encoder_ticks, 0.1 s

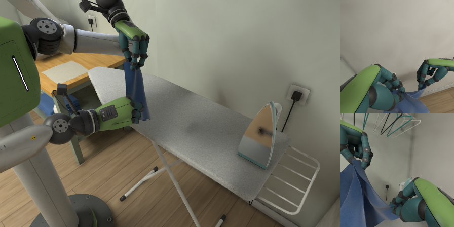R joints 85 26 -90 102 37 -12 82, 523 162 1146, -4 78 -62, 68 47 56, 0, tips 13 43 124, 24 49 125, 6 48 125, -10 43 56, -22 42 51. L joints 53 55 -10 133 68 -96 55, 458 240 1235, 24 -31 -92, -97 -1 -25, 0, tips 15 -41 124, 25 -51 124, 5 -52 124, -10 -43 56, -22 -42 51. Camera 916 -253 1590, -43 65 -63, 83 55 0
3010,2345,1025,3212,2474,1911,2982,0,13,43,124,24,49,125,6,48,125,-10,43,56,-22,42,51,2647,2678,1932,3556,2820,951,2669,0,15,-41,124,25,-51,124,5,-52,124,-10,-43,56,-22,-42,51

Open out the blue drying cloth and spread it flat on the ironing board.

3098,2351,952,3194,2480,2002,2927,0,19,74,108,18,32,117,5,34,116,-10,43,56,-22,42,51,2647,2681,1940,3565,2836,941,2683,0,19,-70,109,21,-40,119,5,-39,117,-10,-43,56,-22,-42,51
